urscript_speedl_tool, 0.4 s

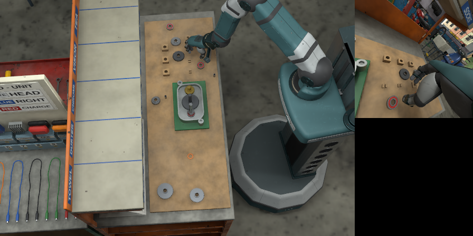R 7 1726 1000, 0 100 0, -80 0 59, 43, tips 15 18 125, 23 76 125, 6 76 125. Camera 1827, -4 93 37, 100 4 0

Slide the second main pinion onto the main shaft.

speedl(in_tool([-0.195, 0.120, 0.070, 0.01, -0.01, 0.36]), a=5)
rq_move(141)
set_thumb([0.000, 0.000, 0.000])
set_index([0.000, 0.000, 0.000])
set_middle([0.000, 0.000, 0.000])
